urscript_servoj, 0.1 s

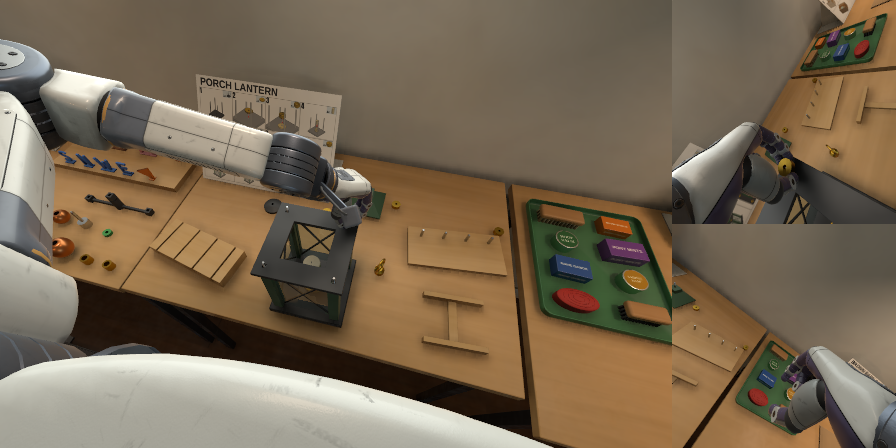R joints 88 101 -79 131 76 -65 35, 416 -407 1107, 0 0 -100, 100 -2 0, 22, tips 15 21 124, 15 73 125, 6 43 74, -10 40 66, -21 40 59. L joints 94 44 -110 126 48 -53 63, 461 72 984, 0 1 -100, -81 58 1, 17, tips 18 -30 124, 23 -62 125, 7 -63 124, -10 -40 61, -21 -40 55. Torso joints 756. Base. Head 14 55. Camera 120 17 1457, 56 14 -82, 24 -97 0
servoj([1.5317, 1.7573, -1.3708, 2.2787, 1.3265, -1.1394, 0.6086]) # right
rq_move(196) # right
set_thumb([0.015, 0.021, 0.124]) # right
set_index([0.015, 0.073, 0.125]) # right
set_middle([0.006, 0.043, 0.074]) # right
set_ring([-0.010, 0.040, 0.066]) # right
set_little([-0.021, 0.040, 0.059]) # right
servoj([1.6400, 0.7638, -1.9178, 2.2033, 0.8454, -0.9293, 1.0963]) # left
rq_move(209) # left
set_thumb([0.018, -0.030, 0.124]) # left
set_index([0.023, -0.062, 0.125]) # left
set_middle([0.007, -0.063, 0.124]) # left
set_ring([-0.010, -0.040, 0.061]) # left
set_little([-0.021, -0.040, 0.055]) # left
set_torso([0.756])
set_base([0.000, 0.000, 0.0000])
set_head([0.2398, 0.9610])

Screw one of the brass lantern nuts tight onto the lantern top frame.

servoj([1.5307, 1.7560, -1.3716, 2.2798, 1.3238, -1.1397, 0.6111]) # right
set_middle([0.006, 0.044, 0.074]) # right
set_ring([-0.010, 0.040, 0.065]) # right
set_little([-0.021, 0.040, 0.060]) # right
servoj([1.7160, 0.7965, -2.0012, 2.1179, 1.1487, -0.6565, 0.5617]) # left
rq_move(249) # left
set_thumb([0.015, -0.041, 0.121]) # left
set_index([0.023, -0.056, 0.123]) # left
set_middle([0.006, -0.058, 0.123]) # left
set_ring([-0.010, -0.041, 0.058]) # left
set_little([-0.021, -0.040, 0.054]) # left
